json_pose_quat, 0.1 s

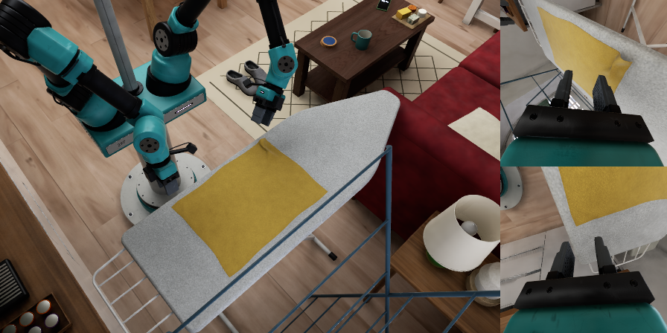R 549 -165 992, 25 -5 -97, 97 4 25, 36. L 531 209 995, 28 -69 -66, 12 71 -69, 36. Camera 1168 -358 2008, -43 35 -83, 63 78 0
{"right": {"position": [0.549, -0.165, 0.992], "rotation": [0.107, 0.690, 0.712, 0.069], "gripper": 0.036}, "left": {"position": [0.531, 0.209, 0.995], "rotation": [0.151, 0.001, 0.912, -0.381], "gripper": 0.036}}

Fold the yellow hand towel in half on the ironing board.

{"right": {"position": [0.553, -0.163, 0.994], "rotation": [0.098, 0.691, 0.714, 0.060]}, "left": {"position": [0.533, 0.208, 0.996], "rotation": [0.130, 0.146, 0.920, -0.339]}}
